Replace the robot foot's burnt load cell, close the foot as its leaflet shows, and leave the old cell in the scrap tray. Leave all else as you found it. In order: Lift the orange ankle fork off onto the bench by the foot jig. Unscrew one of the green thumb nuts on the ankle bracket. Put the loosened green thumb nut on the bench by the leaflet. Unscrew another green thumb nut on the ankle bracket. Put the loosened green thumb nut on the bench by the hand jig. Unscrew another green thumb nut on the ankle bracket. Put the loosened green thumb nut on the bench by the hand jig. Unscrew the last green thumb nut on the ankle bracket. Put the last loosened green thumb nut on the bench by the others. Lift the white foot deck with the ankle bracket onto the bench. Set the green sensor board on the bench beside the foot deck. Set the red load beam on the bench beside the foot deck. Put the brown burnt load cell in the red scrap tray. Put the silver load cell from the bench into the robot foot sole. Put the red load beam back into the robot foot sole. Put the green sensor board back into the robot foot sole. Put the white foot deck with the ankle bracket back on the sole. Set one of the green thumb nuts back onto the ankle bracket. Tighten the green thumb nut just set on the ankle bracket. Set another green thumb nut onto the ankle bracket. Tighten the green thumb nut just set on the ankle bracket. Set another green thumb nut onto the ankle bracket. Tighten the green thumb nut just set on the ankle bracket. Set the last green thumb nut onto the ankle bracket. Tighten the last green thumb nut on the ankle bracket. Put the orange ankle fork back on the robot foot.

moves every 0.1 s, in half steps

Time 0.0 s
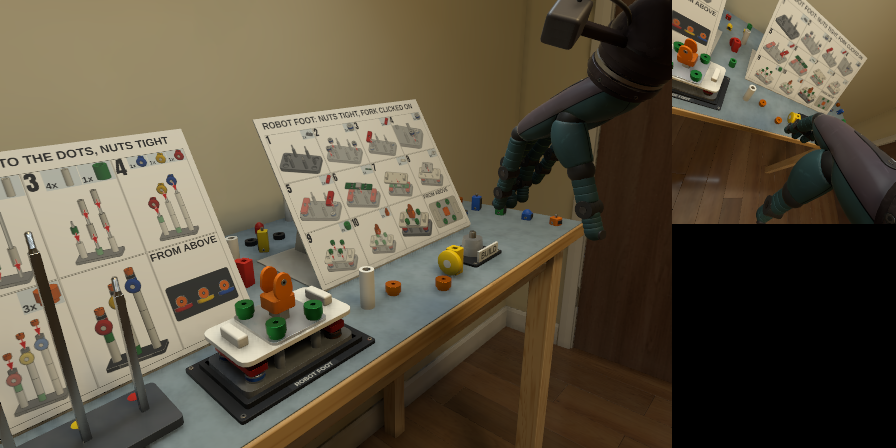C519 R553537363500600500463500593096t515488623i521606624m504606625r487607622l472604602e593425280

R502498498
R502496498
R500486498e500486500
R500470498e500470502
R502452500e500454500
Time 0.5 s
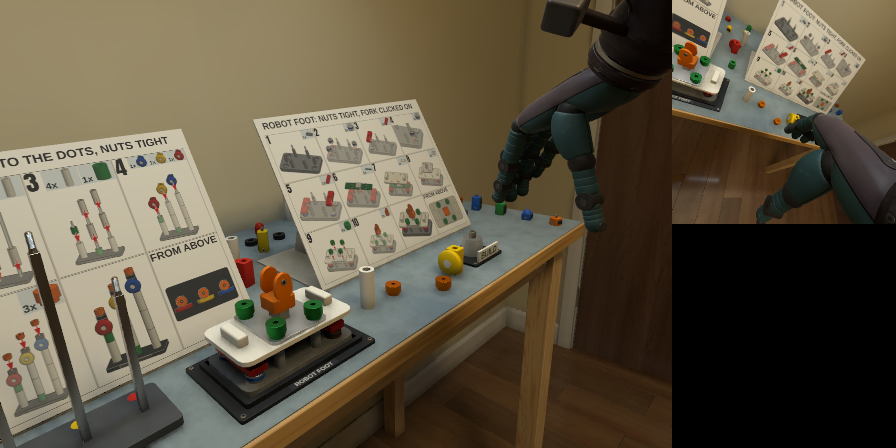C519 R552534362500600500463500593096t515488623i521606624m504606625r487607622l472604602e593423279

R502438498e502446494
R502432498e504444490
R502434498e502444492
R502440498e502444498
R502444498e500444502
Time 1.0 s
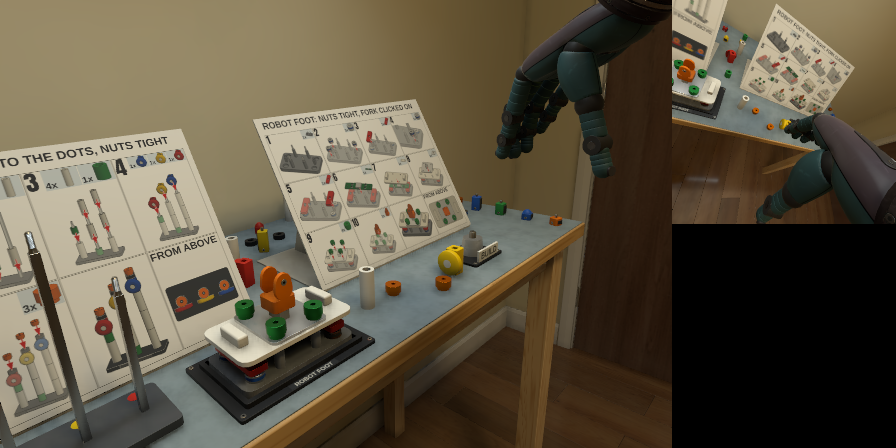C519 R553522362500600500463500593096t515488623i521606624m504606625r487607622l472604602e593412278

R500442498e500444500
R500444498e500444500
R502446498e500446502
R502444500e500444502
R502444498e500444502
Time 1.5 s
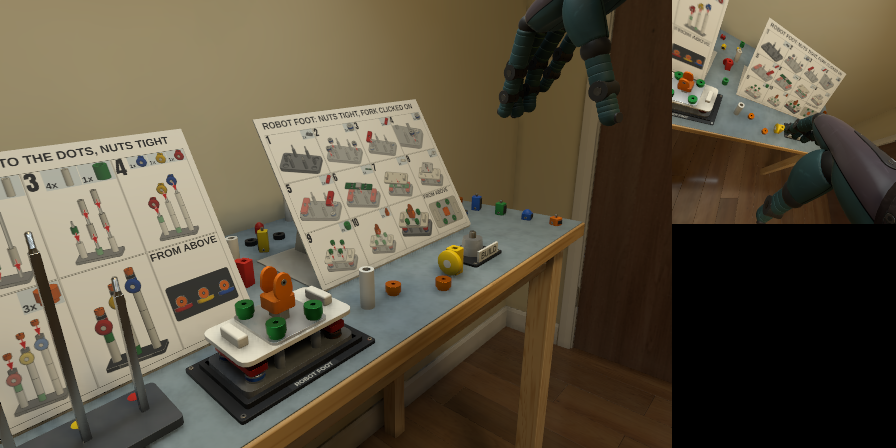C519 R553511363500600500463500593096t515488623i521606624m504606625r487607622l472604602e593401278

R502446498e498444502
R502454498e496446508
R500468498e496458510
hold
hold
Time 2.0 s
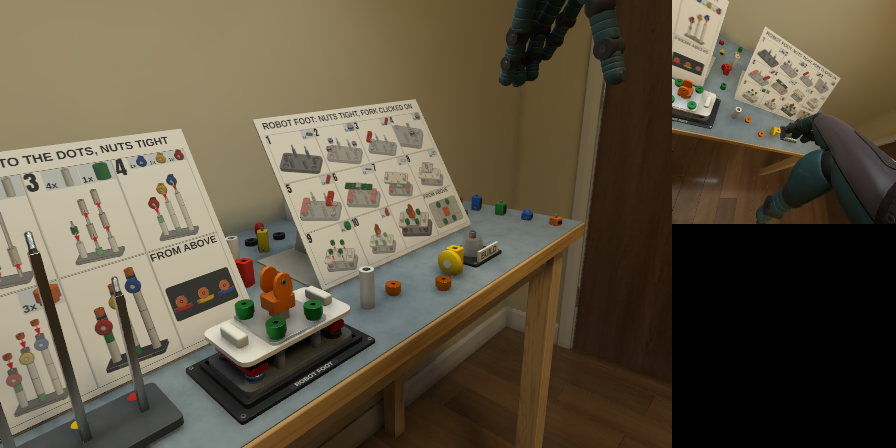C519 R552504362500600500463500593096t515488623i521606624m504606625r487607622l472604602e593392280

hold
hold
hold
B506497506
B516491515
B527484526
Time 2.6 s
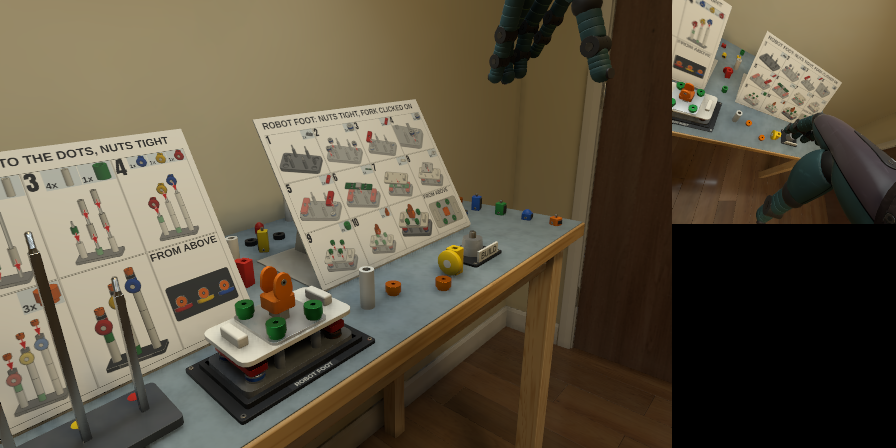C519 R549503365500600500461500592096t515488623i521606624m504606625r487607622l472604602e592391283

B537478535
B546474542
B551472547
B554471551
R500500500 B555470552
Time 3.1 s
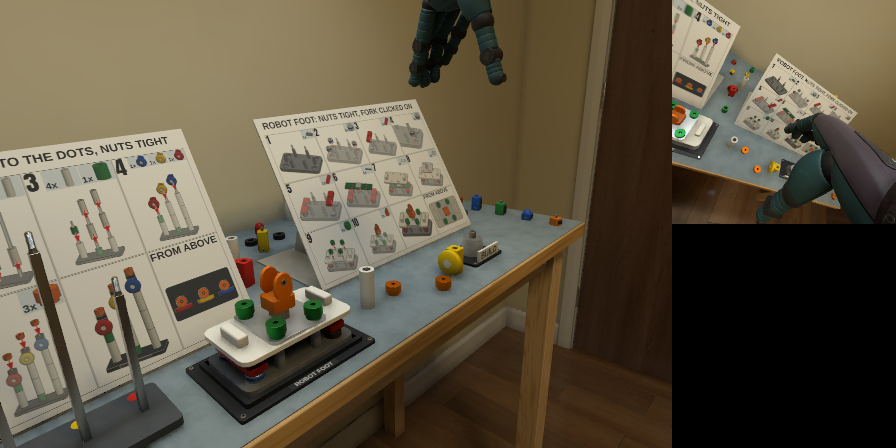C519 R532503389500600500445500584096t515488623i521606624m504606625r487607622l472604602e589391312

B554471551
B549473547
B543477540
B534481532
B524486523
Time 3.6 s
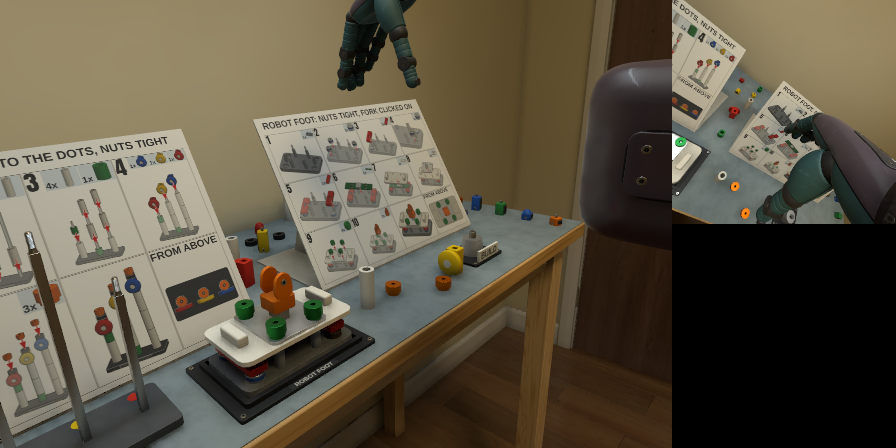C519 R513504406500600500433500574096t515488623i521606624m504606625r487607622l472604602e581391340

B512493512
hold
hold
hold
hold
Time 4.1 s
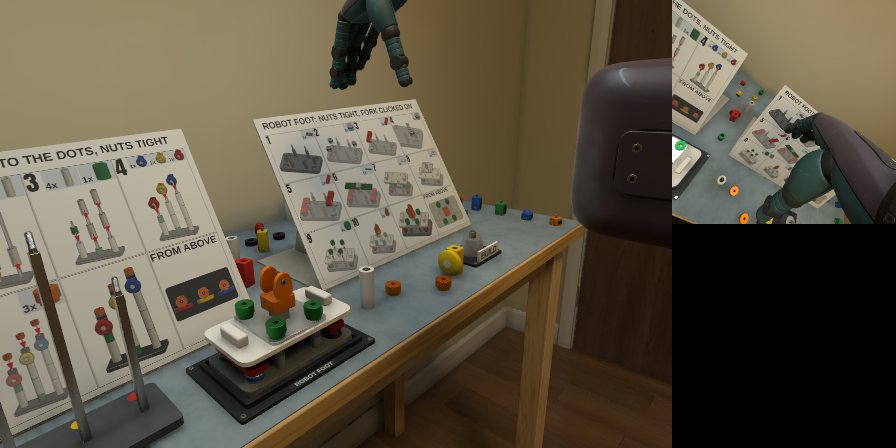C519 R512503406500600500432500574096t515488623i521606624m504606625r487607622l472604602e579391344

hold
hold
hold
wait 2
Ri501500500r500492501l500499501
Ri502500500m501500500r500462496l502480507
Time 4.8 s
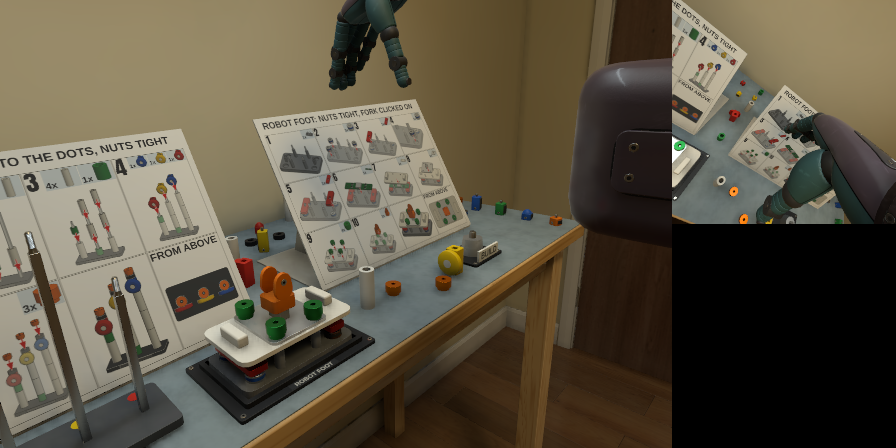C519 R512504407500600500432500574096t515488623i521606624m504606625r487605622l472604602e579391344

Rm502500500r502437471l505448499
Ri502500500m502500500r502445450l507437472
Rr502471451l505457452
Rr501494471
Rl500500481
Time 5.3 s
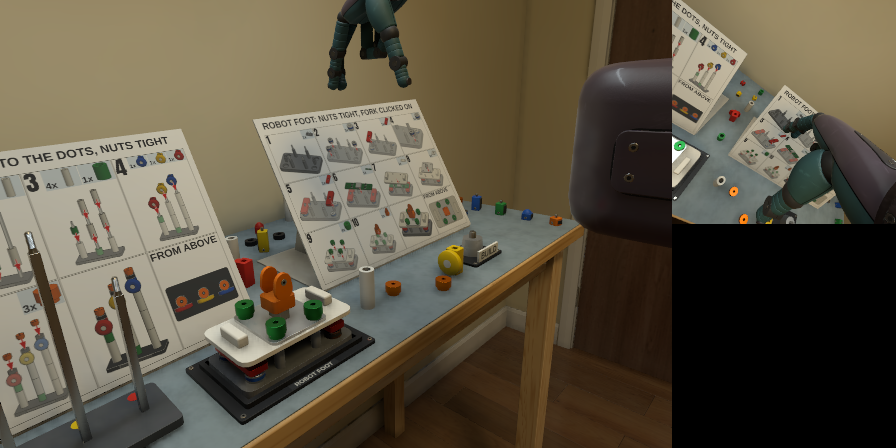C519 R512504407500600500432500574096t515488623i524605624m506606625r489540570l478538565e579391344

Rr501501497
R492502488500486500500t500511501i500485501m500488500r500501498l501500498
R474504468500464500500t500512501
R449510439500442500500t500513501i500487500m500488500
R423520411500430500500t500512500i500490500m500488500
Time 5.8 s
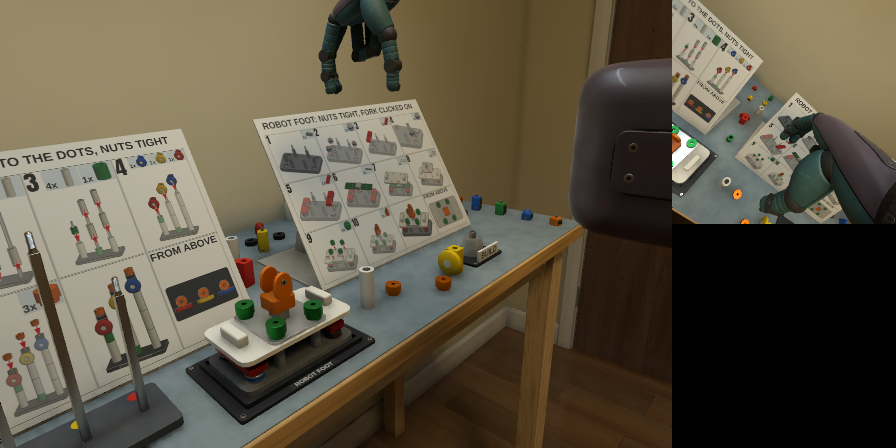C519 R508504403501600500422501562078t515499624i524590625m506595625r490540566l479539560e583393349

R417526403500440502500t500513500i500488500m500488500
R429530417t500512500i500488500m500488500
R449528437500488502500t500511500i500496500m500489500
R461526452500502500500t500504500i500496500m500495500
R466524458500508500500t500503500i500498500m500496500
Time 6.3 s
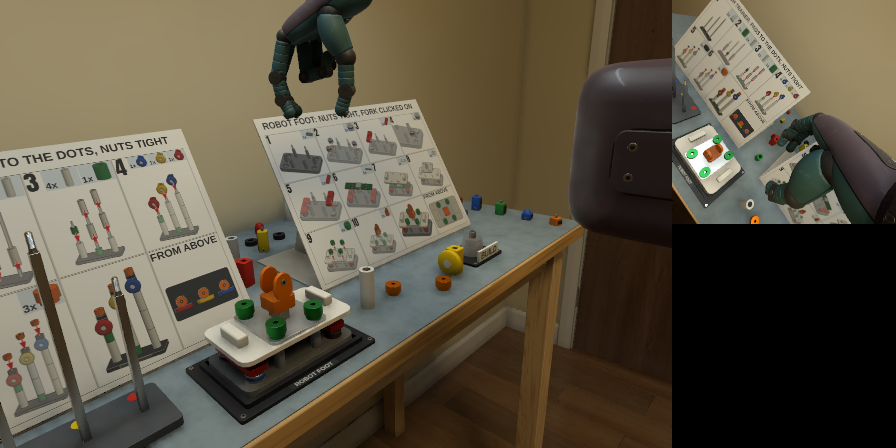C519 R495510388500600500409500541048t515516624i524579626m506578625r490540566l479539560e577395355

R468524460500510500500t500502500i500497500l500500499
R470526464500512502500t500499500i500499500
R476526468500514502500t500507499i500496499m500496499
R480524474500514502500t500501500i500501500m501500500
R484524478500516500500i500501500
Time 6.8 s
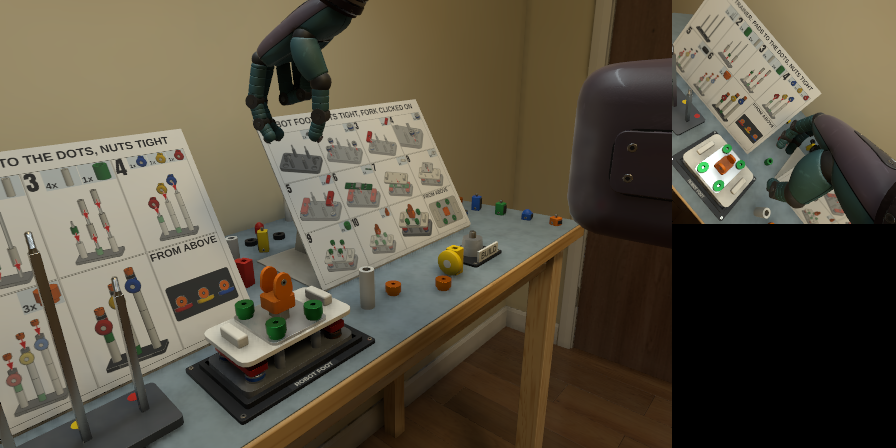C519 R488516381500600499413500549040t515520624i524574625m506575625r490540566l479539559e560393346

R486526482502516500500m500502500
R486526482502518500500
R486526482502518500500
R486526482502518500500
R488528482500518500500
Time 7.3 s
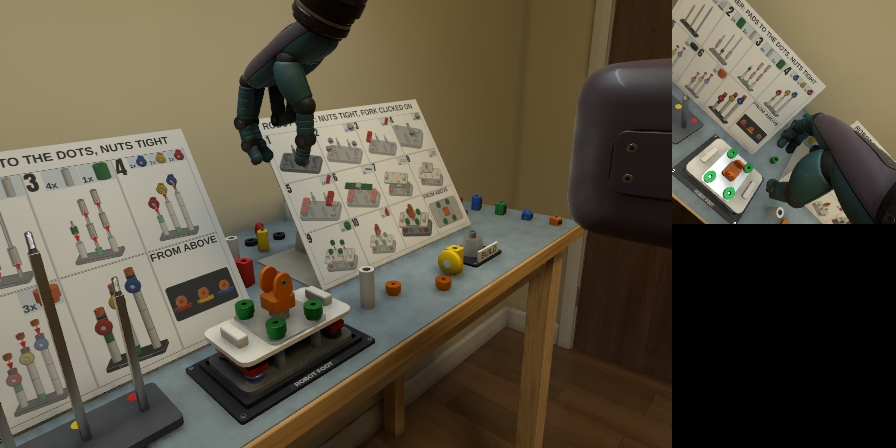C519 R485522377500600499419500559044t515518624i524576625m506577625r490540566l479539559e545394336

R486530482500518500500e438520459
R484558480500522500500e410538459
R482588476502526500500e380560455
R486596480502522500500
R492582488502516500500
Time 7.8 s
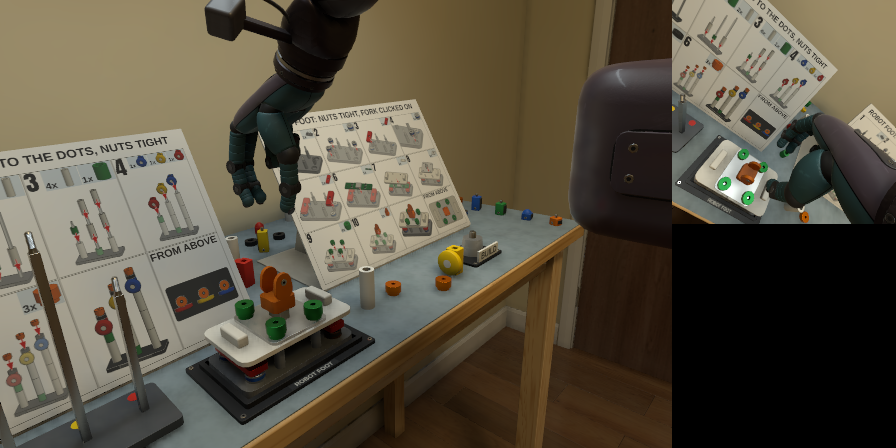C519 R481535373500600499429501570044t515518624i524576625m506577625r490540566l479539559e526403328

R498552496
hold
hold
hold
hold
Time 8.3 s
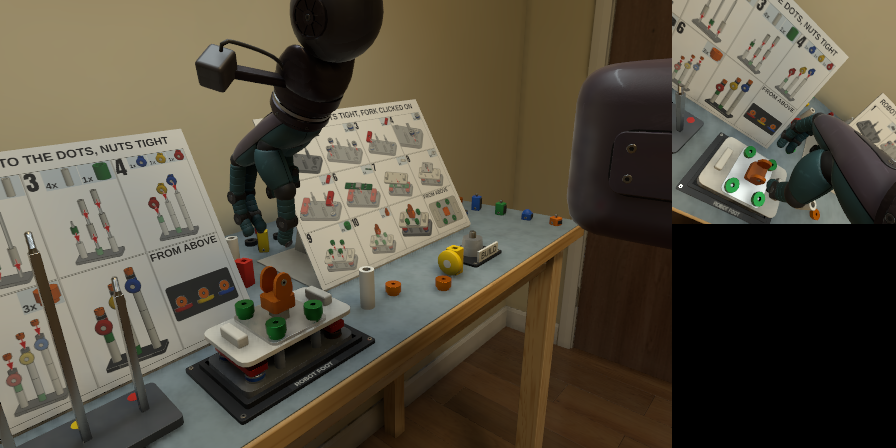C519 R480541372500600500432500573044t515518624i524576625m506577625r490540566l479539559e519407328

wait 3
R506498500
hold
hold
R504498500
hold
hold
R504518500
R502538502
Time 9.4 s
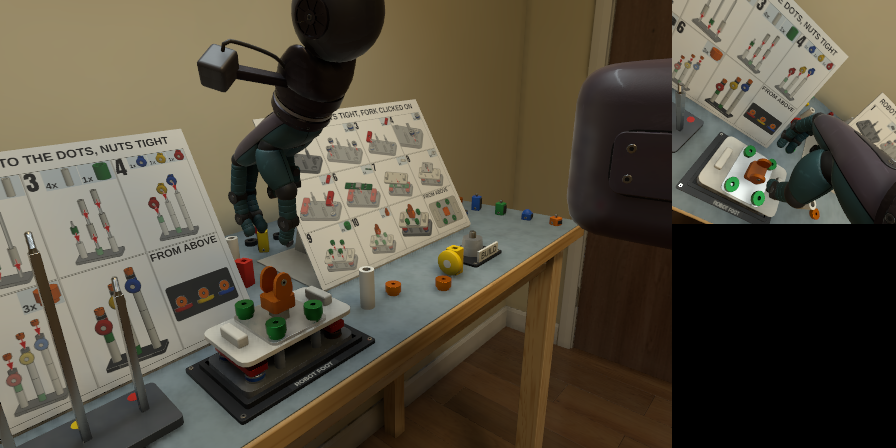C519 R481542372500600500432500573044t515518624i524576625m506577625r490540566l479539559e519408328

R502558502
R502568502
R502570500
R504568500
R504562498
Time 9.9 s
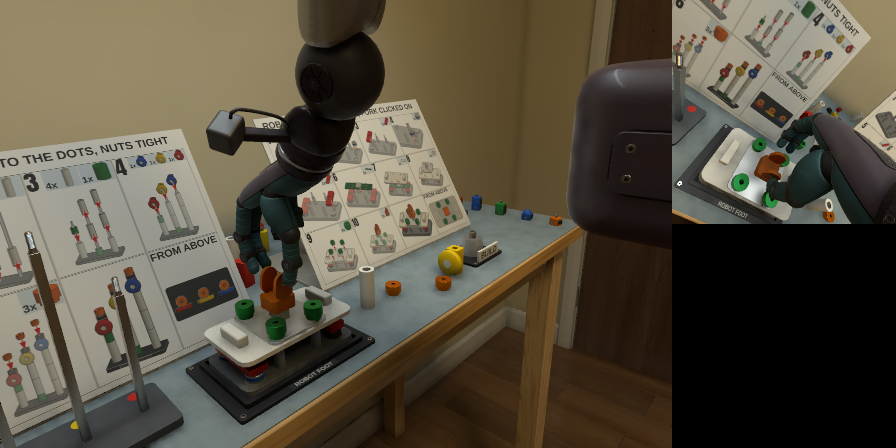C519 R481555372500600500432501573044t515518624i524576625m506577625r490540566l479539559e509418333

R504552500
R502534500
R504518500
hold
hold
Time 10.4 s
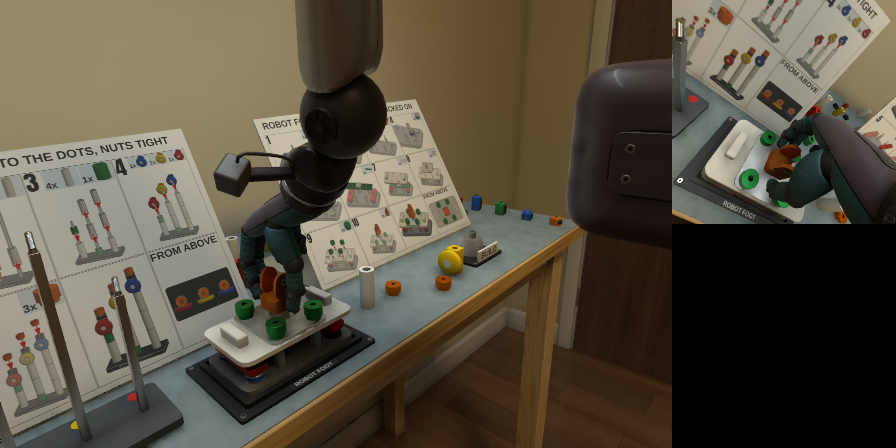C519 R481562372500600500432500573044t515518624i524576625m506577625r490540566l479539559e504424335

hold
Rt500505500i500495500m500496500
hold
Rt500505500i500495500m500496500
Rt500505500i500495500m500496500
Rt500504500i500495500m500496500
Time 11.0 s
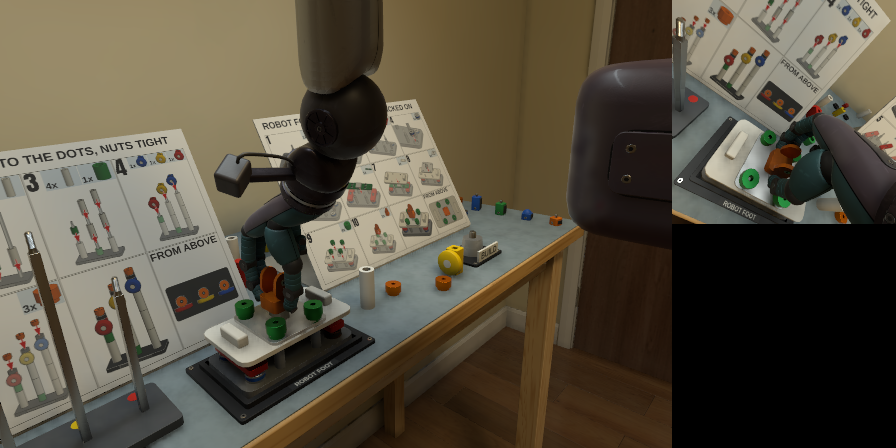C519 R481562372500600500432500573033t515523624i524570625m506572625r490540566l479539559e504424335

Rt500504500i500495500m500496500
Rt500499500i499500500m500496500
Rm500498501
Rt501511498i499494499m500496499r500500499
Rt502523494i499488497m500491497r500500497l500500497
Rt503530489i499484495m500487494l501500497
R502498500502510502500t502528490r500500497
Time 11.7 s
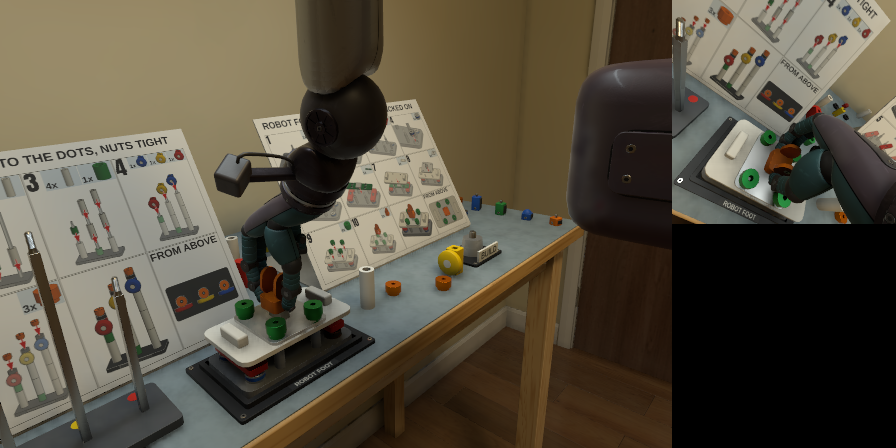C519 R481562372500600500432500573027t515526624i524568625m506568625r490540563l479539557e504424335

R502496500502518502500t502528490i498484495m499486494r500500497l501501498
R502496500500526500500m499487495l501501498
R502496500500530500500t504529490r500500497l500500498
R502496500500530500500m499486495r500501497l500500498
R502496500500526500500
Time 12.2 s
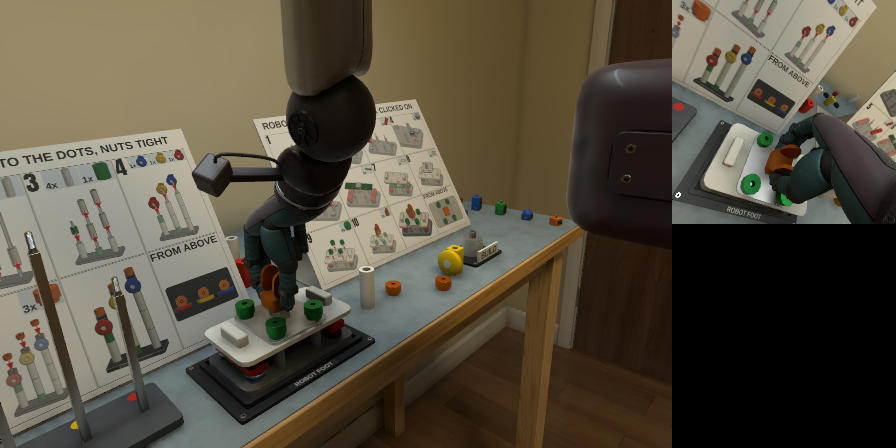C519 R481562372500600500445500583026t514526624i523567625m506568625r490540559l479540554e502425328

R502496500500518500500r500501497l500501498
R502494500
R502490500500500500500
R502486500500492500500m500487495r500501499l500501499
R504482500500486500500
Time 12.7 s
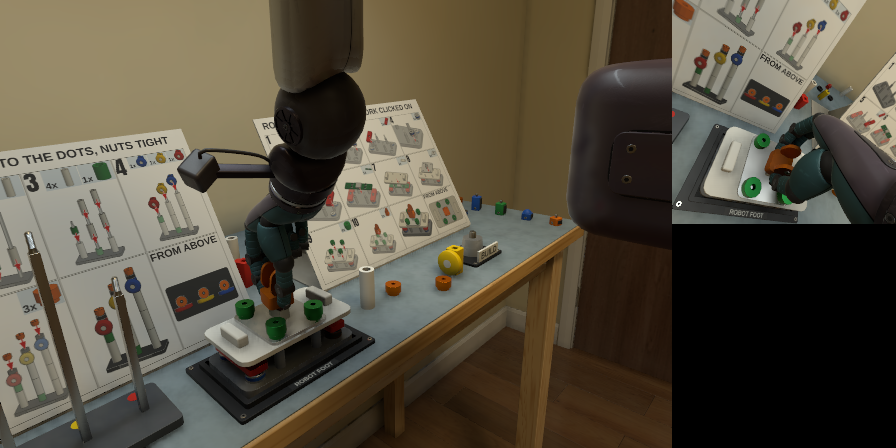C519 R481560372500600500450500586026t515526624i523567625m506568625r490541557l478541552e502425324

R504482500500482500500
R504486500500484500500
hold
hold
hold
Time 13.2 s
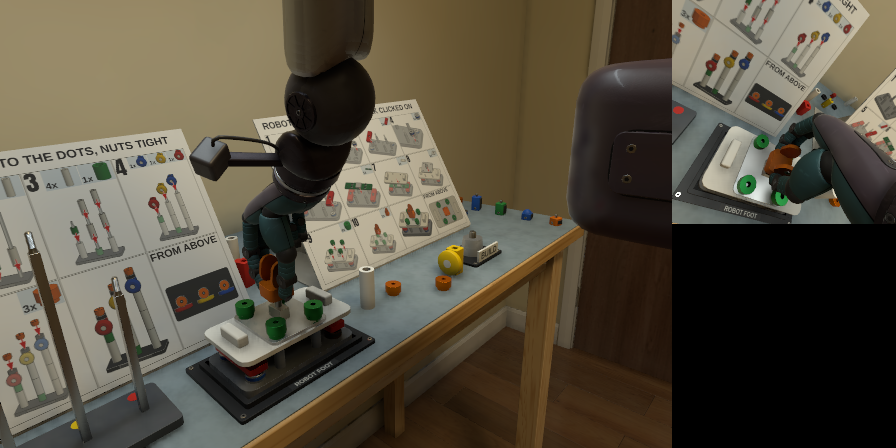C519 R481558372500600500442500582026t515526624i523567625m507568625r490542556l478541551e505422328

hold
R508488508
R514480520500498502500
R529480548500494500500
R545492579498492500500
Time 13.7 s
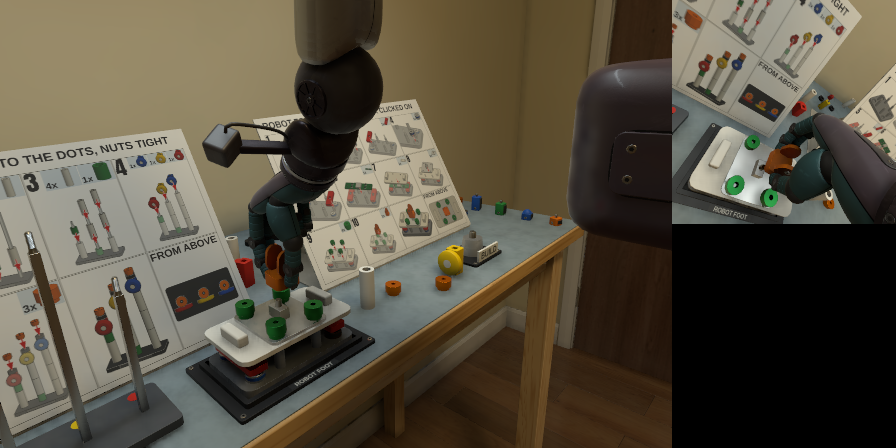C519 R483556377500600500441500581026t515526624i523567625m507568625r490542556l478541551e507420332

R561514607498490500500e532508638
R567538621498488502500
R565568611498488500500
R555588593498490500500
R537596560
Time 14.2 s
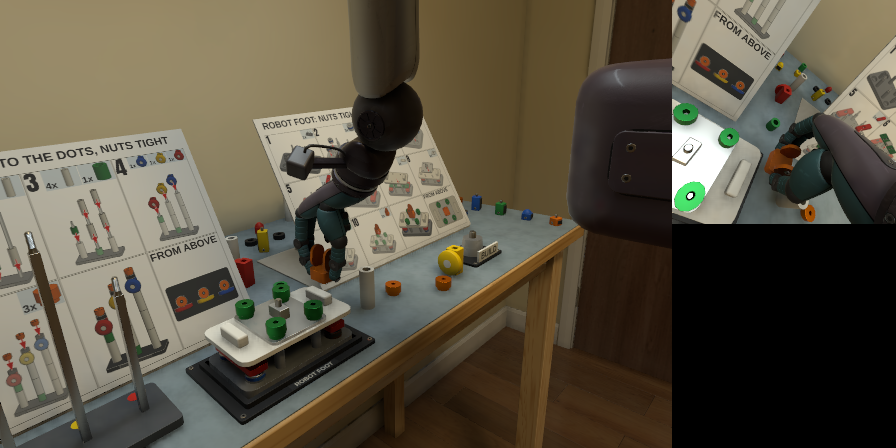C519 R495567398501600499435501576026t515526624i523567625m507568625r490542556l478541551e512427360

R524588534500496502500t505529489r499501499
R512572514
R508552504
R504532500
hold
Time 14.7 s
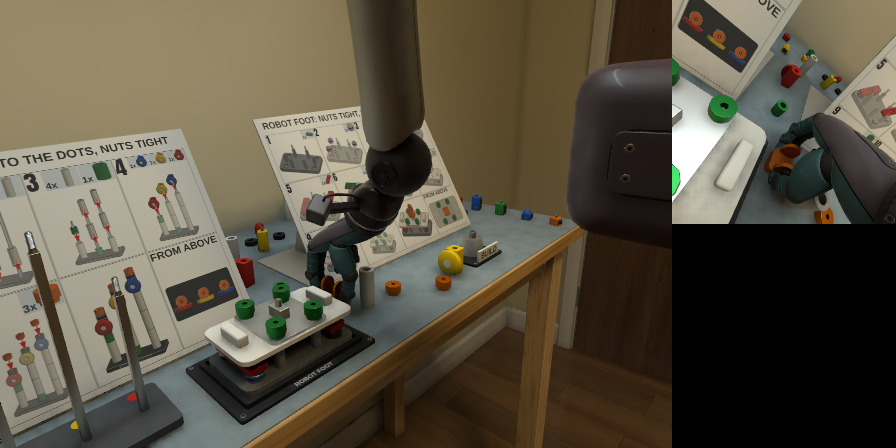C519 R497579401500600499434501575026t516526624i523567625m507567625r489543556l478542551e510441370

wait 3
Rt501515496i499492498m499494498
R502498500t500501500i500499500m500499500
Rt500498500i500502500m500502500
Rt500496500i500504500m500504500
Rt500494500i500507500m500507500r500499502l500500502
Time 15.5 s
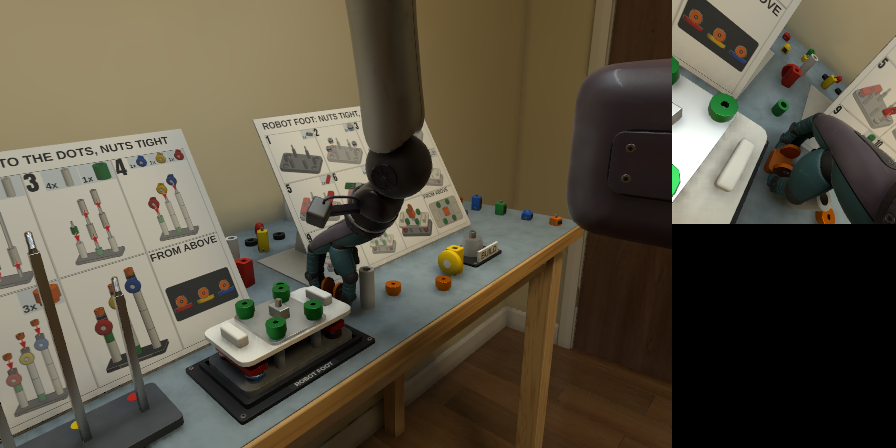C519 R497580401500600499434501575031t516523624i523570625m507570625r489543556l478542551e510441370

Rt499494500m500507500r501497503l500499504
Rt499497500i500503500m500503500r500498506l500499503
Rr500499503l501498505
R502486500r500500503
R502466500r500501504l501500502
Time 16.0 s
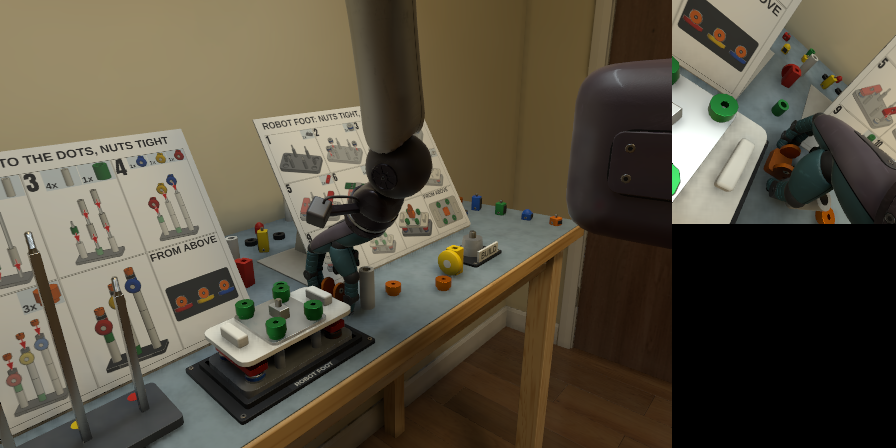C519 R497579401500600499434501575041t515519624i524575626m507575625r490540561l478539557e510441370

R502444500l500500502
R502430500r500500502
R502422500r500500502
R502418500l501500501
R504420500r500500501
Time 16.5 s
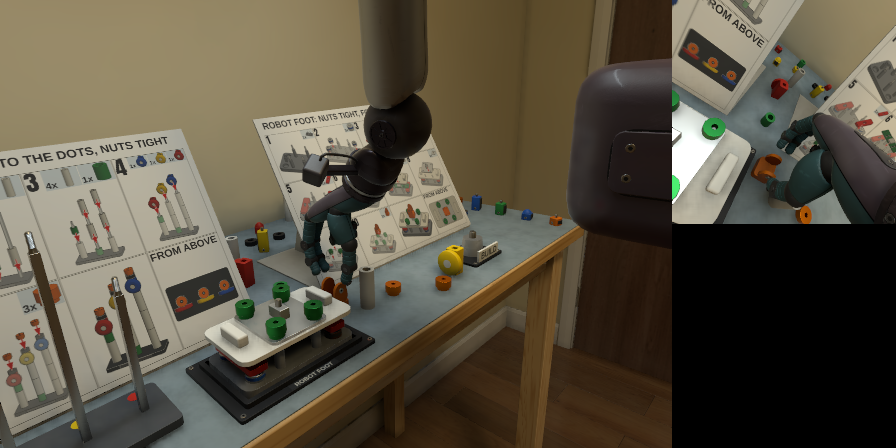C519 R497566401500600499434501575041t515519624i524575626m507575625r490541565l478539559e515428366

R504422500
R502436500
R502458498
hold
hold
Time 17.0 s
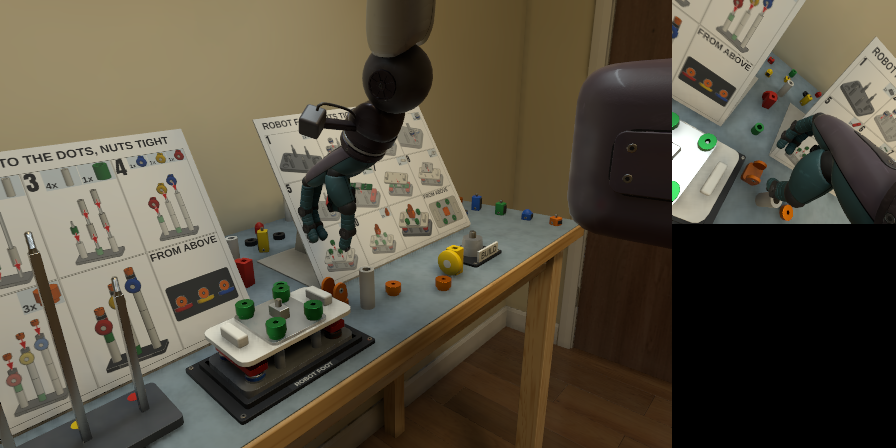C519 R497555401500600499434501575041t515519624i524575626m507575625r490541566l479539559e522418362

R502498500
hold
hold
R500500496
R494502490500500504500
R484504480500500508500e504504512
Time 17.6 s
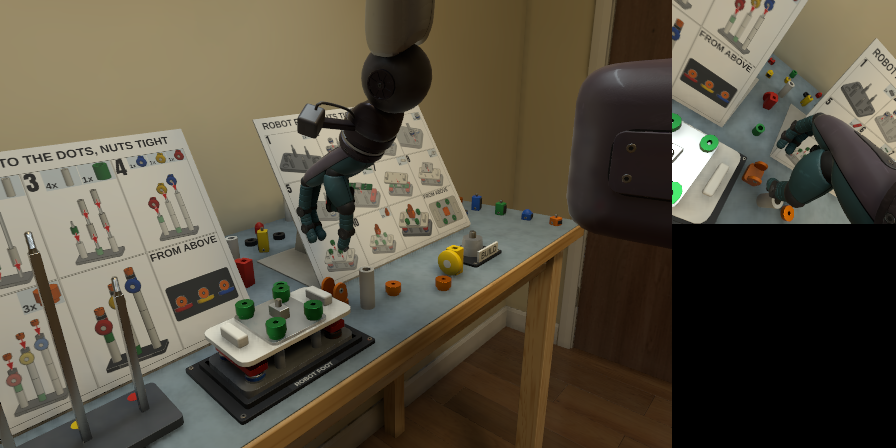C519 R496555400499600499434500575041t515519624i524575626m507575625r490541566l479539559e522418362

R472504470500502512500e516506526
R464504460500504514500e524506536
R461500452500506514500e530508544
R463496448502508514500e533510550
R467492448504512510500e539512554
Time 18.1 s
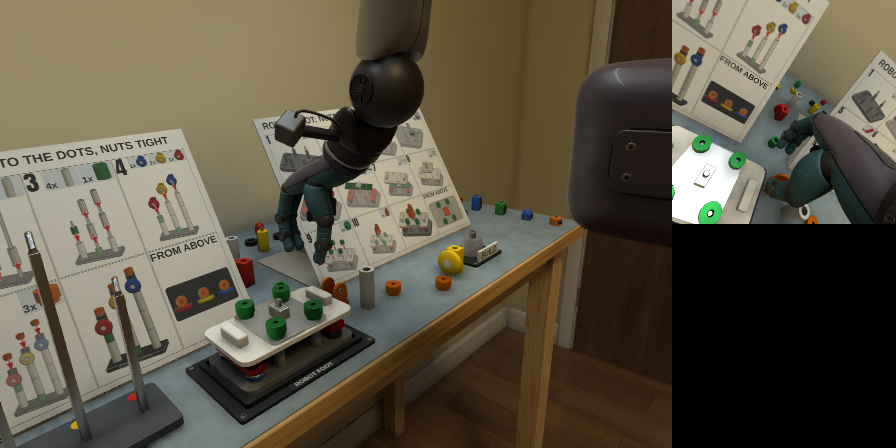C519 R488555392490599500437494577041t515519624i524575626m507575625r490541566l479539559e526419368

R475488448504514506500e543514554
R485482448502516500500e547514555
R497478450502516494500e549512551
R507478452500514490500e547512547
R515478454498512486500e546512541
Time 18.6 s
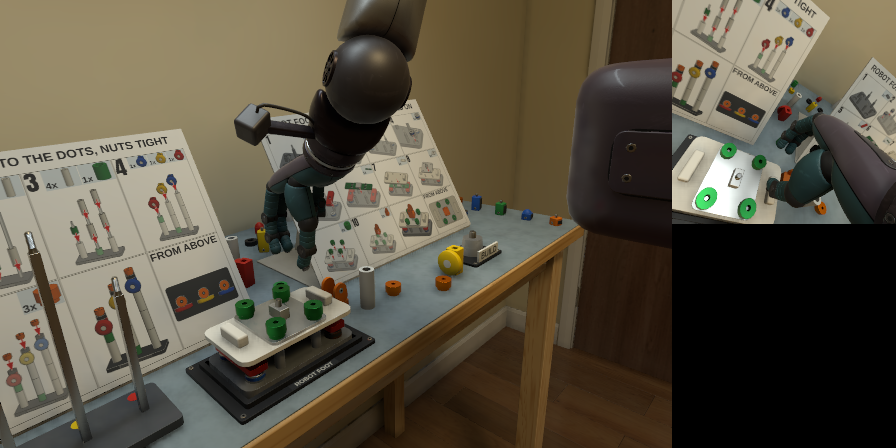C519 R485552382492600503445493584041t515519624i524575626m507575625r490541566l479539559e535422378

R516480458496508486500e540510534
R516482464494506486500e534508526
R514486474496504490500e524506518
Re514504512
R506496492498500496500
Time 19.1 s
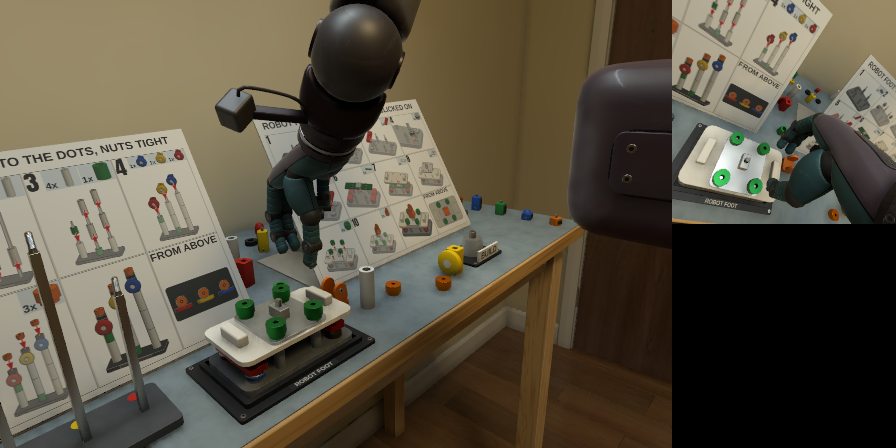C519 R488549376499600500448499586041t515519624i524575626m507575625r490541566l479539559e541423383

hold
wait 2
R502498500
R502498500500504500500t500505500i500495500m500495500
R498496500500524502500
R494494498500548502500t500505500i500495500m500495500
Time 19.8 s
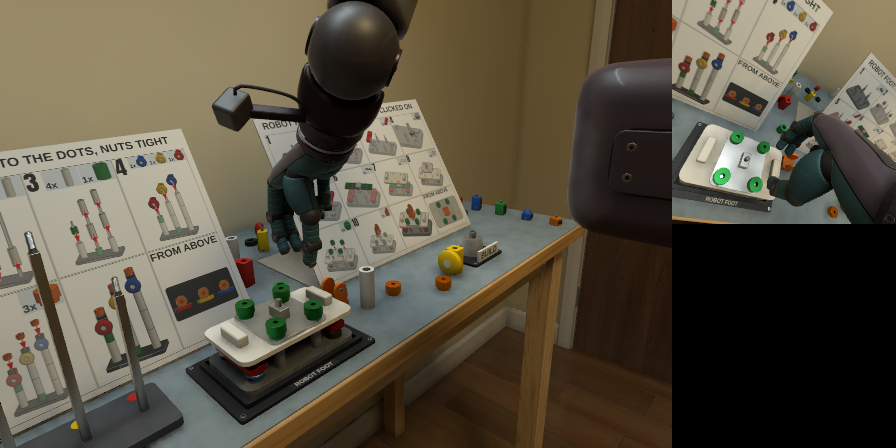C519 R488549376500600500451500587034t515522624i524571626m507571625r490541566l479539559e541423383

R488492498500580500500m500499500e448520485
R482494496500604500500t500512498i500494499m500495499r500500498l500500498e434534485
R478496494500622500500t500504499i500497499m500498499r500499500l500499500e428546487
R476498492500630498500t501512497i499494498m500493498r500500498l500500498e428554489
R474500492498634498500t500495501i500503501m500502501r500500501l500500501e434560493
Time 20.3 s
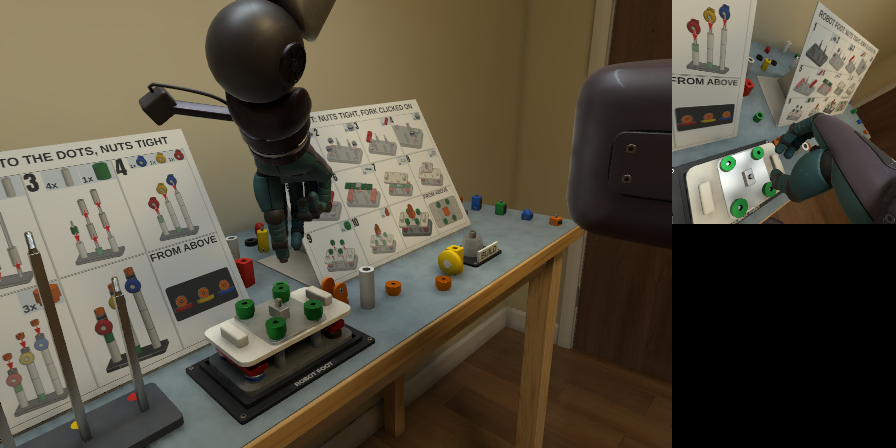C519 R484548376499600500518500598020t516531623i523565624m507566624r490540565l479539559e529429381

R472502492498636498500r500500501e440566497
R472504492498636498500t499492502i501504501e450568503
R470506492498636498500e458570508
R470508494498636500500e468570512
R472512494500636500500e480570518
